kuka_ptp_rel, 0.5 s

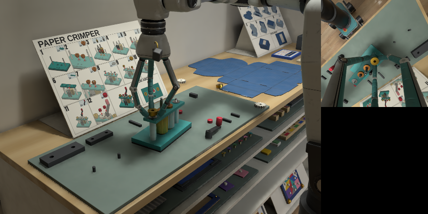R joints 98 14 -88 118 94 -90 83, 435 108 111, 0 3 -100, 93 37 1, 28, tips 0 -21 200, 18 10 200, -16 11 200. Torso joints 306. Base. Camera -152 692 485, 63 -66 -40, -72 -69 -1

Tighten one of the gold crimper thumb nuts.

PTP_REL {A1 -1.28, A2 -0.66, A3 1.42, A4 -1.10, A5 0.26, A6 -2.13, A7 -49.18}
GRIP(34.0)
SET_index({index_x 1.2, index_y 0.4, index_z 0.1})
SET_middle({middle_x -1.6, middle_y 0.5, middle_z 0.0})
